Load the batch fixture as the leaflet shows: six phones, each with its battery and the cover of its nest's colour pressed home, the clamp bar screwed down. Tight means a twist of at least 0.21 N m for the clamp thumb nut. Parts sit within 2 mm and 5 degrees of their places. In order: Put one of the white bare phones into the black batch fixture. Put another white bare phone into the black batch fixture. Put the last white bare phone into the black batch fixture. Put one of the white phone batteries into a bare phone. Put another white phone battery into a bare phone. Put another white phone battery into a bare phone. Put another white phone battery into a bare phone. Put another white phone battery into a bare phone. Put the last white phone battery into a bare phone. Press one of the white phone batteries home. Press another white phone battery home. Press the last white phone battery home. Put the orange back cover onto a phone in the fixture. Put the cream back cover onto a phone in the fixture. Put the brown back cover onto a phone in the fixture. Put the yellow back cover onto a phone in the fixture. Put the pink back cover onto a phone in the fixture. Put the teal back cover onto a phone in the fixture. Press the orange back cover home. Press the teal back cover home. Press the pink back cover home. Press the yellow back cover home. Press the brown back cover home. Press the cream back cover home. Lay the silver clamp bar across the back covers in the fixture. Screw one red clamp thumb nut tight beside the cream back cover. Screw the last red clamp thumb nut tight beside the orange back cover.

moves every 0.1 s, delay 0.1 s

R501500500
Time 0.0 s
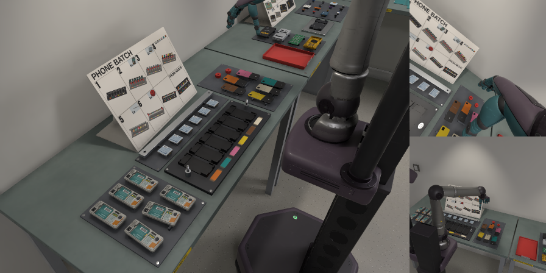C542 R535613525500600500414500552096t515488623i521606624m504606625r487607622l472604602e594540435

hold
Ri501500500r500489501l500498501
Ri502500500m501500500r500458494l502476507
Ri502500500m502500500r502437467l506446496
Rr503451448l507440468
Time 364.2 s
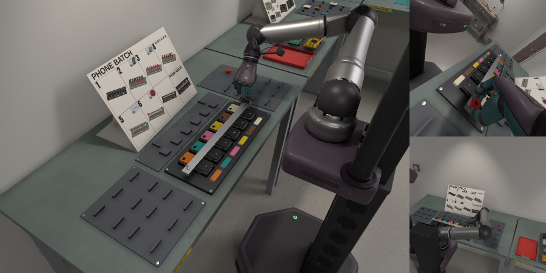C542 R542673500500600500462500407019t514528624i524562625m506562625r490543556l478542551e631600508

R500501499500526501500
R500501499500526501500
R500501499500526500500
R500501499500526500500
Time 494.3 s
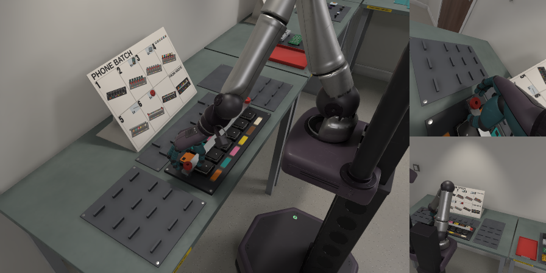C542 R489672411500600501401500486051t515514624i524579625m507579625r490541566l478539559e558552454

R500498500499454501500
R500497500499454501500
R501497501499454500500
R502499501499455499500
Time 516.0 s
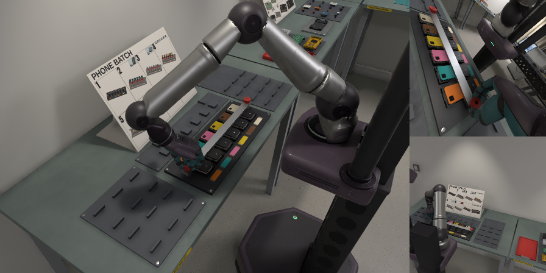C542 R488674411500600499600500505020t515529624i524564625m507563625r490541558l479540553e527574438

R502498501500531500500t502523492i498489497r500501499l500501499
R502498501500533500500t502526490i498488496m499487494
R502498501500533500500t503529488i498486495m499485493r500502499
R502498500500533500500t503531488
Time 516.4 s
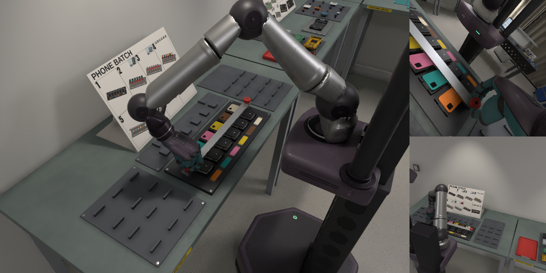C542 R488674411500600499596500473019t515528624i524563625m507563625r490541556l478541551e529573442

R502498500500533500500t504531488i497486495
R502498500500533500500r499501500
R502498500500534500500
R502498500500534500500
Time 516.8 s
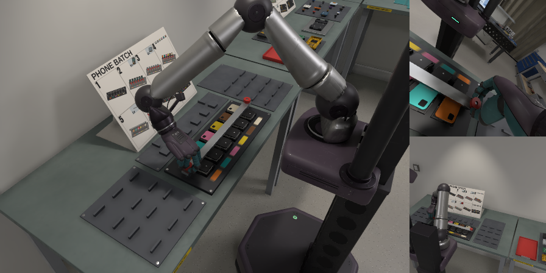C542 R488674411500600500580500440019t514528624i524563625m507563625r490543556l478542551e532570446

R502498500499534500500
R502498500499533501500
R502498500500533501500e517484504
R502498500500533500500
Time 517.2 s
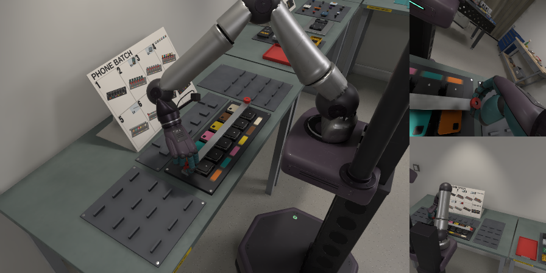C542 R488674411500600500551500414019t514528624i524563625m507563625r490543556l478542551e537566450

R502498500500533500500
R502498500500533500500
R502498500500533501500
R502498500500533501500
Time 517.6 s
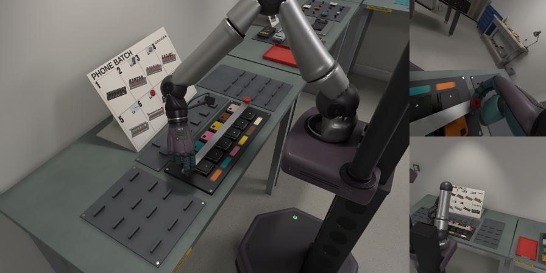C542 R488674411500600500517500401019t514529624i524563625m507563625r490543556l478542551e542561451

R502498500500533501500
R502498500500533500500e519487495
R502498500500533500500
R502498500500533500500t506531487
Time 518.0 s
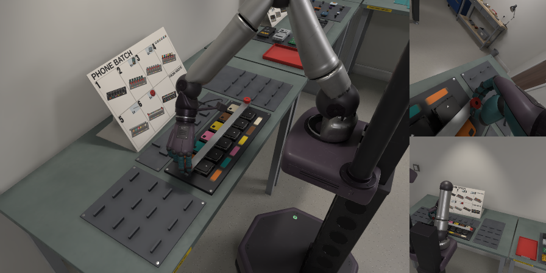C542 R488674411499600500479500402019t514529624i524563625m507563625r490543556l478542551e548556451

R502499500500534501500
R502499500500534501500
R502498499500533501500
R502498499500533500500
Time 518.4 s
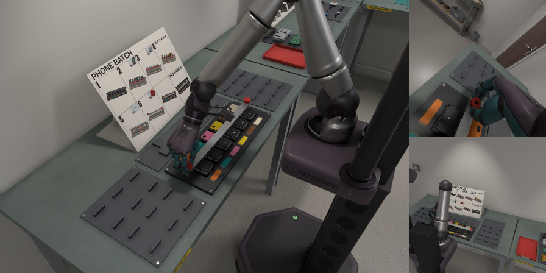C542 R488674411499600500444500417019t516529624i524563625m507562625r490543556l478542551e554553450

R502498499500532500500
R503500499500531500500t503530488
R503501499500531500500
R503500499500532500500
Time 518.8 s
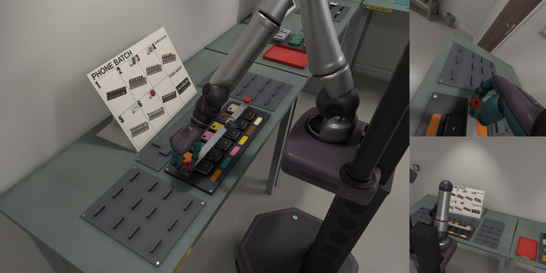C542 R488674412499600500418500442019t516529624i524563625m507562625r490543556l478542551e557551451

R503499499500532500500
R502499499500533500500
R502499499500533500500
R502499499500533500500
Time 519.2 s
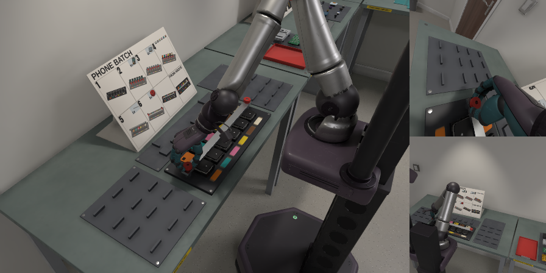C542 R488674412500600500403500475019t516529624i524563625m506562625r490543556l478542551e556556463

R502499499500533500500
R502499499501533500500
R502499499501533500500
R502499499501533500500
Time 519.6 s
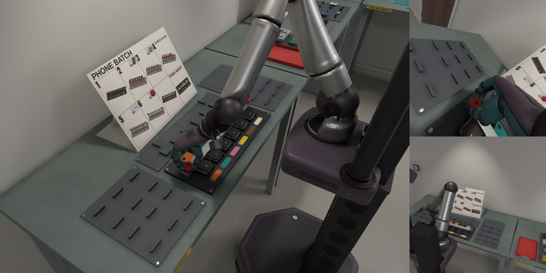C542 R488674412500600500401500513019t516529624i524563625m506562625r490543556l478542551e552557458

R502499499500533500500
R502499499500533500500e480509485
R502499499500533500500
R502499499501533500500
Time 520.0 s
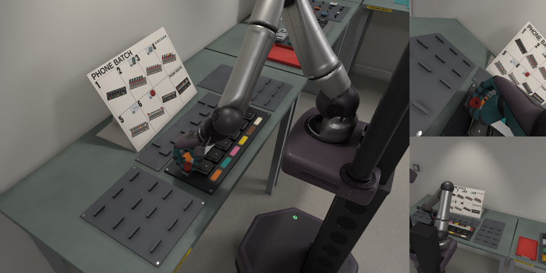C542 R489674412500600500412500548019t516529624i524563625m506562625r490543556l478542551e547558453

R502499499501533500500
R501499499501533500500
R501499499500533500500
R501499499500533500500
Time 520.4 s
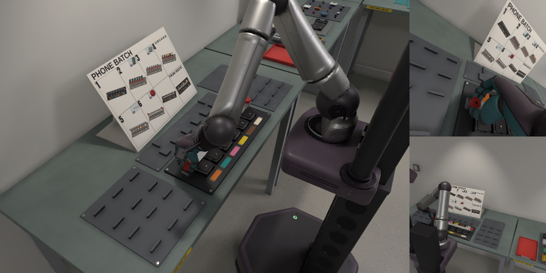C542 R489674412500600501436500577019t516529624i524563625m506562625r490543556l478542551e540562447

R501499499500533500500
R500499498500533500500
R500499498500533500500t501527490i498487496m499487495
R500499499500533500500t502530488i498485495m499485494
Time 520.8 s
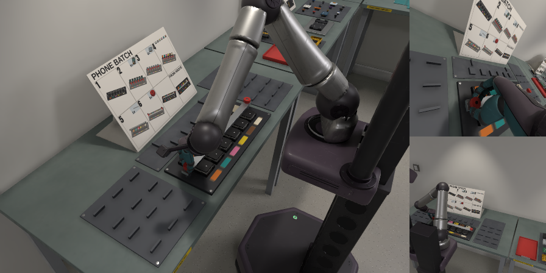C542 R489674411501600501469500595019t516529624i524563625m506562625r490543556l478542551e535566443

R500499499500533500500
R501499500500533500500
R501499501500533500500m499484493
R501499501500533500500t503527489i497486495m500485493
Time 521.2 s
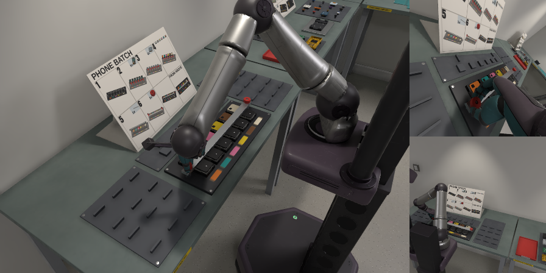C542 R489674411501600501506499600018t515530624i525563625m506563626r490543556l478542551e531570440

R501499501500532500500t503525491i497488496m500486494r500500499
R501499500500529500500t502520493i498490496m500489495
R501499500499525500500t502521493
R502499500499520500500
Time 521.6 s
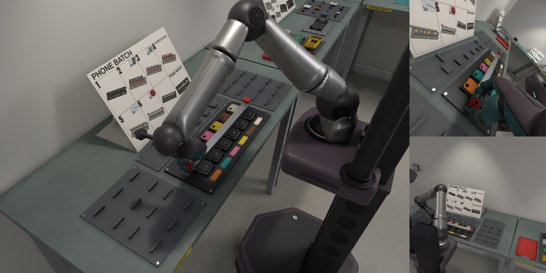C542 R488674411501600501542499591019t515529624i524563625m506563626r490543556l478542551e527574440

R502499501499515501500
hold
hold
R501499500500501500500
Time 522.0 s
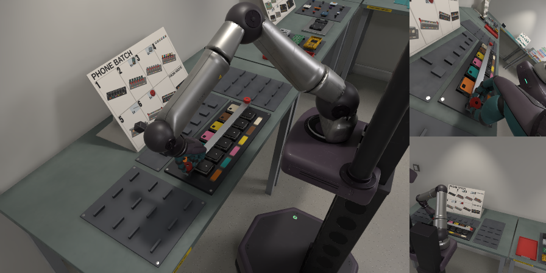C542 R488674411500600500558500581019t515529624i524563625m506563625r490543556l478542551e526575440

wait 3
Rt501513497i499494499m500493498
Rt500502500i500499500m500499500
Rt500498500i500502500m500502500
Rt500497500i500504500m500504500
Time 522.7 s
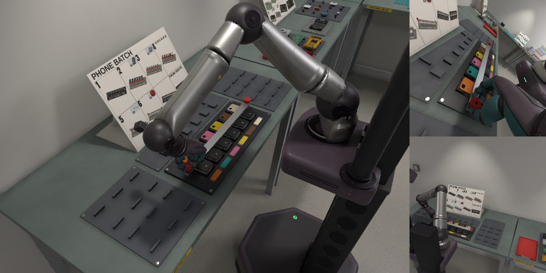C542 R488674411501600500559500581021t515528625i525564625m506564626r490543556l478542551e526576440

Rt500493500i500508500m500509500r500499501l500499501
R502499501t500487500i499516500m500516499r500499502l500500503
Rt500489500i499511500m500512499r500498506l500499503
Rr500499504l501498506
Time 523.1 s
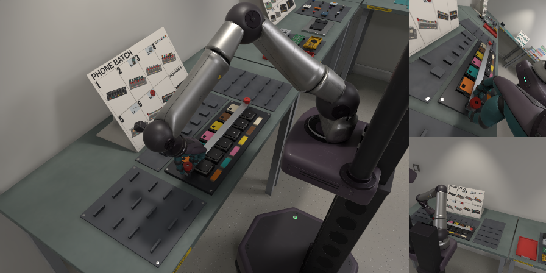C542 R488674411501600500559500581044t515518625i524577625m506577625r490542557l478541553e526576440

Rt500498500m500501500r500497504
Rr500498503l500500503
Rr500499503l500500502
hold
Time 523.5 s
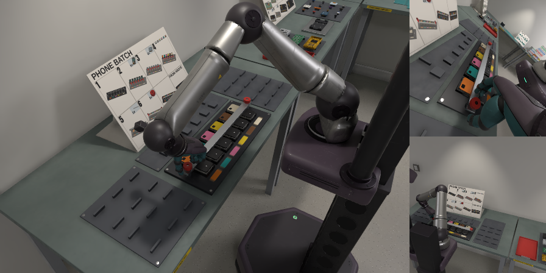C542 R489674411501600500559500581051t515514624i524579625m506580625r490539563l478539558e526575441

hold
Rr500501501
Rr500501501e503495489
Rr500501501e506490481
Rr500500501e509486474
Rr500500501e509487474
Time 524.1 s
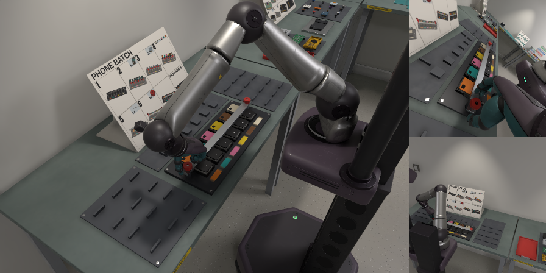C542 R489674411501600500559500581051t515514625i524579625m506580625r490540565l478539559e527574438

R501499500500497500500e509489478
R501498501500493500500
R501498501500486500500
R501497501500479500500
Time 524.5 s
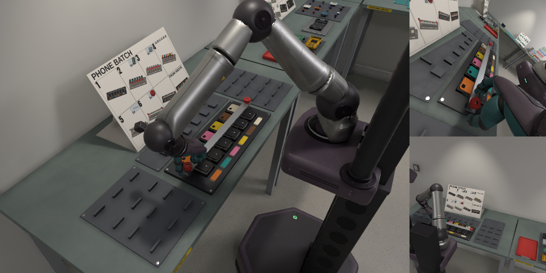C542 R489674411501600500557500582051t515514625i524579625m506580625r490540566l478539559e530570431

R502497501500471500500
R502497500500463500500
R502497500500458500500
R502498499500455501500e521480498
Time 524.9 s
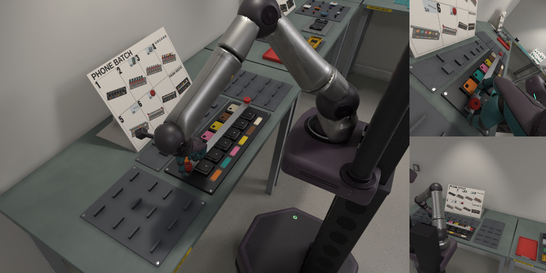C542 R489673411501600500531500595050t515514625i524579625m506580625r490540566l478539559e533567431

R502498500500455501500
R502499499500454501500
R501498500500455500500
R501499501500455500500
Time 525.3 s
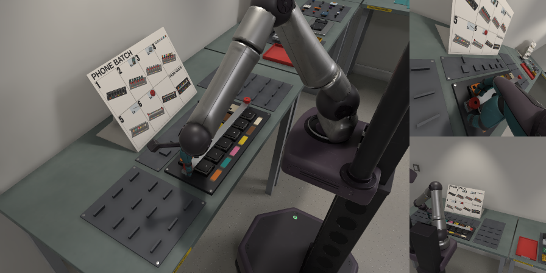C542 R489673411501600500480500598050t515514625i524579625m506580625r490540566l478539559e540560431

R501499500500455500500e524483510
R502499500500455501500
R502499500500454501500
R502499500500454501500
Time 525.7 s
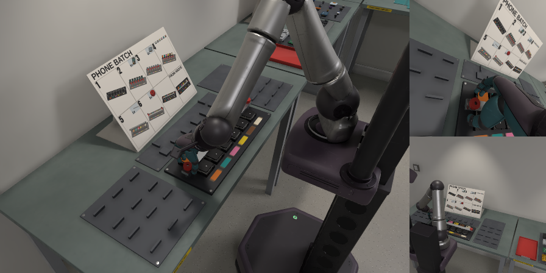C542 R488673411501600501434500575050t515514625i524579625m506580625r490540566l478539559e548555435

R502500500500454500500
R502499500500455500500
R501499501500455500500
R501498501499455500500
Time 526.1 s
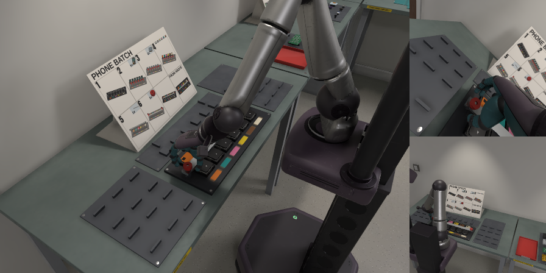C542 R489673411500600501405500532050t515514625i524579625m506580625r490540566l478539559e555551440

R501499502499455500500
R502499502499455500500
R502500502499455500500
R502499501499455500500
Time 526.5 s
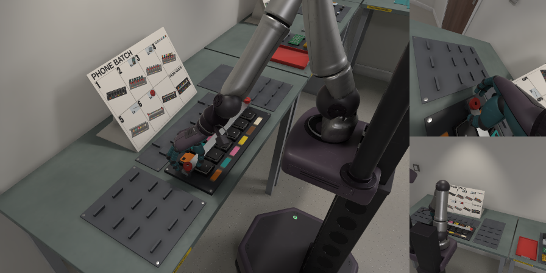C542 R488673411500600501402500481050t515514625i524579625m506580625r490540566l478539559e559549446

R501499501499455500500
R500499501499455501500
R500499501499455501500e486514520
R500499501499455500500
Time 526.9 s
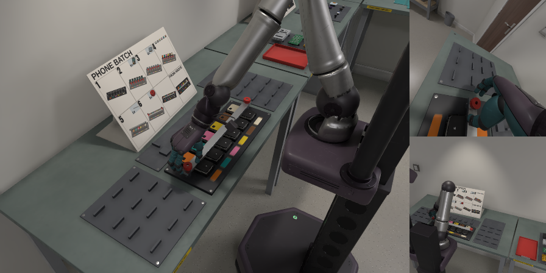C542 R489673411500600501424500435050t515514625i524579625m506580625r490540566l478539559e557553456

R501499501500455500500
R501499500500454500500
R501499501500454500500
R501499501500455499500
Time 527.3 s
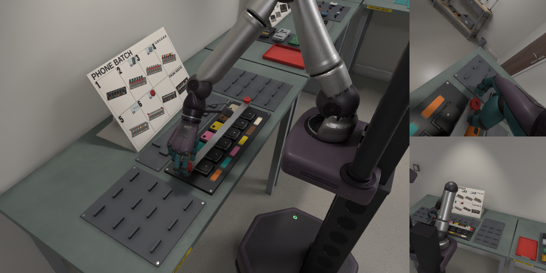C542 R489673411499600500467500406050t515514625i524579625m506580625r490540566l478539559e552557460

R501499501500455499500
R501500501500455499500
R501500501500455500500
R501499500500455500500
